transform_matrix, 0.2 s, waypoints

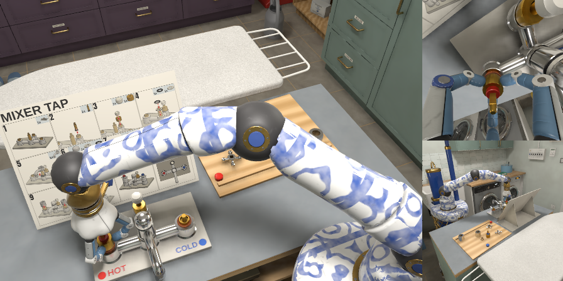R 368 519 65, 0 0 -100, -86 -51 0, 28, tips 0 -22 131, 20 11 132, -19 11 132. Base. Camera -121 432 853, 64 -22 -73, -35 -94 -3
matrix: 0.512 -0.859 -0.001 0.368 -0.859 -0.512 -0.003 0.519 0.003 0.002 -1.000 0.065; gripper: 0.028; thumb: 0.000 -0.022 0.131; index: 0.020 0.011 0.132; middle: -0.019 0.011 0.132
base: 0.000 0.000 0.000

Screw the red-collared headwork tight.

matrix: 0.261 -0.965 -0.002 0.368 -0.965 -0.261 -0.003 0.519 0.003 0.002 -1.000 0.066; gripper: 0.013; thumb: 0.000 -0.016 0.128; index: 0.007 0.005 0.124; middle: -0.007 0.005 0.124
